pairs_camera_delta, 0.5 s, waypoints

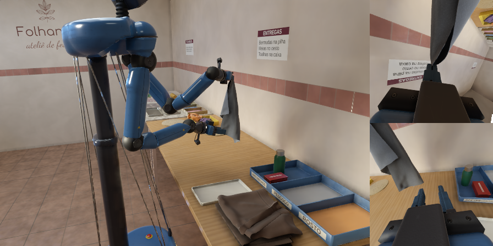R 208 44 1498, 83 13 54, 50 25 -83, 36. L 285 -276 1601, 59 -3 80, -80 -8 59, 2. Base. Camera 720, -4 -96 -28

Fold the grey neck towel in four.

R: position x=+0 y=+35 z=+17 rotation rx=+0.3 ry=+3.3 rz=-2.1 grip=-1 | L: position x=+13 y=+5 z=-19 rotation rx=+1.2 ry=-7.9 rz=-0.1 grip=-2 | base forward=+0 left=+0 turn_left=+0.0
